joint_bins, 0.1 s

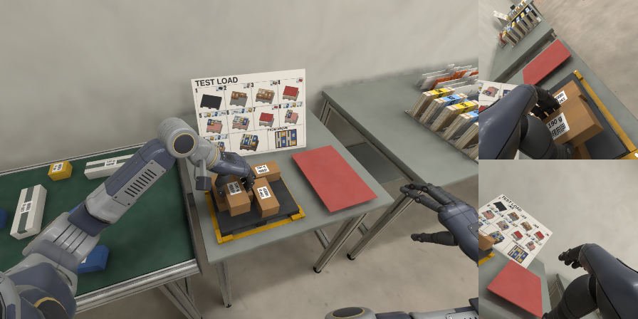R joints 4 21 68 103 67 -105 -71, 431 -358 171, 64 30 -71, 64 30 71, 96, tips 15 -12 123, 21 106 124, 4 106 125, -13 107 122, -28 104 102. L joints 39 53 -66 99 66 -80 -20, 471 66 137, 0 0 -100, -42 91 0, 50, tips 15 -13 124, 21 -78 125, 4 -78 125, -13 -78 122, -28 -75 109. Torso joints 581. Base. Camera 113 10 642, 68 9 -73, 12 -99 0

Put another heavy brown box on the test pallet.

128 128 128 128 128 128 128 255 128 128 128 128 128 128 128 128 128 128 128 128 128 128 128 112 133 131 116 126 132 132 92 128 128 128 128 128 128 128 128 128 128 128 128 128 128 128 128 128 128 128
